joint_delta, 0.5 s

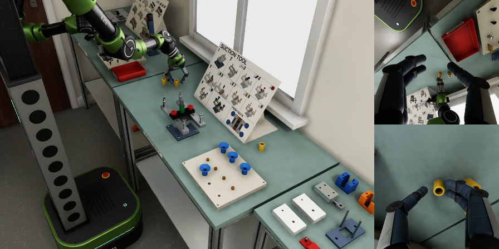R joints -29 27 51 -41 -71 -94, 592 -12 34, 0 0 -100, -70 71 0, 34, tips 0 -26 146, 12 25 146, -12 25 147. L joints -36 -34 137 -46 -83 -97, 319 165 187, 26 -6 -96, 68 72 14, 42, tips 0 30 145, 12 -29 146, -12 -29 146. Torso joints 763. Base. Camera -211 -1302 970, 43 64 -63, 83 -56 -1

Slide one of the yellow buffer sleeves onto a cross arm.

R500502491498506506490t500505500i500496500m500495500 L500500500500500500501t500500500i500501500m500501500 B500500500
